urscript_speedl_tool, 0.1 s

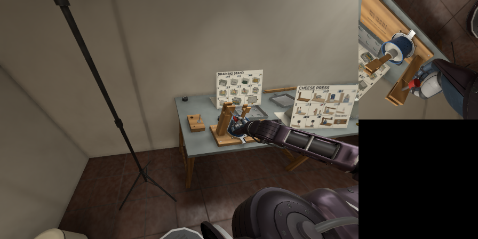R 284 402 444, -15 4 99, 1 100 -3, 13, tips 12 24 104, 20 51 106, 5 49 105, -9 36 47, -18 35 43. Base. Head -30 42. Camera 635, 0 67 74, 100 0 0

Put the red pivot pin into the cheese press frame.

speedl(in_tool([0.000, 0.001, 0.016, 0.00, 0.00, 0.00]), a=5)
rq_move(255)
set_thumb([0.000, 0.000, 0.000])
set_index([0.000, 0.000, 0.000])
set_middle([0.000, 0.000, 0.000])
set_ring([0.000, 0.000, 0.000])
set_little([0.000, 0.000, 0.000])
set_base([0.000, 0.000, 0.00])
set_head([0.00, 0.00])
